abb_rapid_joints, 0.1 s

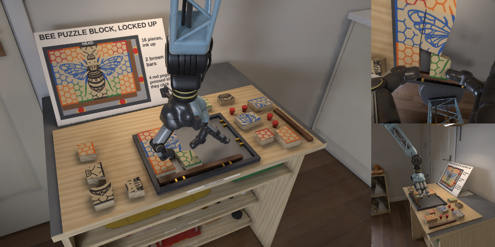R joints -25 46 -32 112 45 33 63, 673 -2 64, 3 1 -100, -20 -98 -2, 48, tips 0 -37 158, 30 122 159, 0 34 160, -30 123 159. Torso joints 504. Camera 263 371 591, 58 -54 -62, -68 -74 1
MoveAbsJ [-24.7,46.0,-32.0,112.3,45.4,33.3,63.3], vmax, fine, tool0;
g_MoveTo 48.0;
Set_thumb [0.0,-37.1,158.3];
Set_index [30.3,122.3,159.2];
Set_middle [0.0,34.2,160.0];
Set_ring [-30.3,122.7,158.8];
Set_torso [504.5];

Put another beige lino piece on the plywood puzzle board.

MoveAbsJ [-24.6,46.3,-32.8,112.8,43.9,33.6,62.7], vmax, fine, tool0;
g_MoveTo 48.3;
Set_thumb [0.0,-37.0,158.4];
Set_index [30.3,124.7,156.9];
Set_middle [0.0,34.3,159.9];
Set_ring [-30.3,124.9,157.3];
